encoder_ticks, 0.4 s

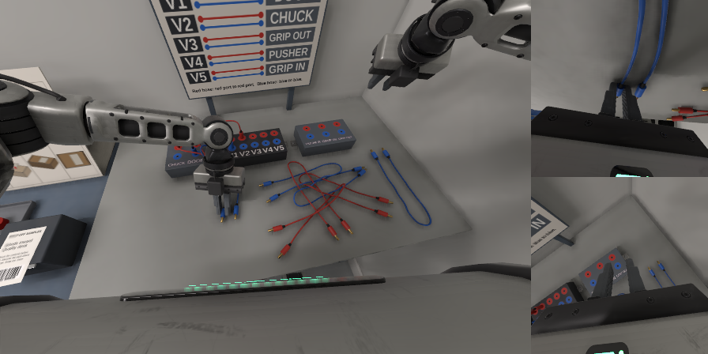R joints 98 64 -92 115 64 -80 -112, 509 -302 228, 55 -15 -82, -26 -97 0, 24. L joints 81 27 -110 101 103 -80 -118, 299 98 16, -46 7 -89, -16 -99 0, 12. Torso joints 424. Base. Head -3 57. Camera 109 -4 463, 54 -3 -84, -6 -100 0
3164,2776,1006,3351,2771,1142,771,24,2975,2352,798,3197,3223,1135,705,12,424,0,0,2048,2010,2700

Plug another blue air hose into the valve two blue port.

3163,2776,1005,3352,2769,1143,772,24,3003,2358,799,3220,3240,1131,717,0,425,0,0,2048,2011,2699
